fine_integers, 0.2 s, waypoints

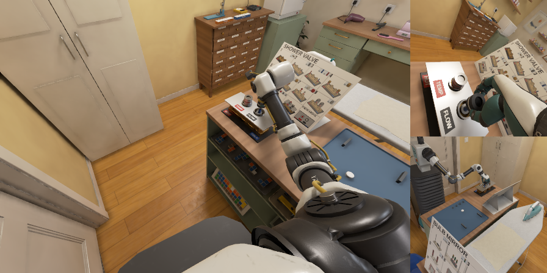R 514 -543 146, 0 0 -100, 76 -65 0, 33, tips 15 22 124, 24 70 125, 5 70 125, -10 42 56, -22 42 51. Base. Head -25 50. Camera 66 -39 642, 57 -27 -77, -42 -91 0
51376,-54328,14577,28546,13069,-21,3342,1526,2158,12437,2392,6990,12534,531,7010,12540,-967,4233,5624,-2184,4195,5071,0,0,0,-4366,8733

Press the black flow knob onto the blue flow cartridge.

51438,-54303,14371,28532,13063,-9,1846,1835,5385,11408,2159,5268,12054,590,5314,11929,-981,4163,5644,-2122,4114,5134,1,2,5,-4354,8731
